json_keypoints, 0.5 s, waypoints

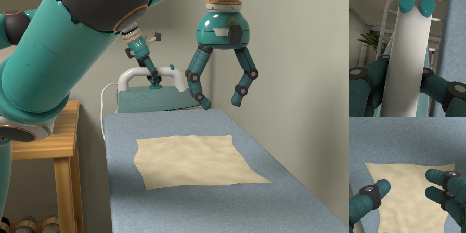R 311 -477 1063, 0 0 -100, -71 71 0, 40, tips 0 -29 145, 12 28 146, -12 28 146. L 735 -20 966, 37 -28 -89, -62 -78 -1, 0, tips 0 3 143, 12 -4 145, -12 -1 143. Camera -306 -798 1245, 79 53 -30, 56 -83 0
{"right": {"points": [310.8, -477.5, 1183.5, 331.7, -498.3, 1063.4, 289.5, -456.3, 1063.5], "thumb": [0.0, -28.7, 145.2], "index": [11.5, 27.9, 146.2], "middle": [-11.5, 27.9, 146.2]}, "left": {"points": [691.5, 13.7, 1072.2, 729.2, -27.9, 965.7, 741.6, -12.2, 965.8], "thumb": [0.0, 3.2, 143.1], "index": [11.5, -4.2, 144.7], "middle": [-11.5, -1.1, 143.3]}}

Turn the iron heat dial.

{"right": {"points": [309.9, -477.5, 1183.6, 331.0, -498.4, 1063.6, 288.5, -456.2, 1063.7], "thumb": [0.0, -29.1, 145.2], "index": [11.5, 28.3, 146.2], "middle": [-11.5, 28.3, 146.2]}, "left": {"points": [690.0, 16.0, 1067.4, 727.5, -25.3, 960.6, 739.9, -9.6, 960.8], "thumb": [0.0, -12.9, 134.2], "index": [11.5, 12.3, 135.6], "middle": [-11.5, 10.6, 137.2]}}
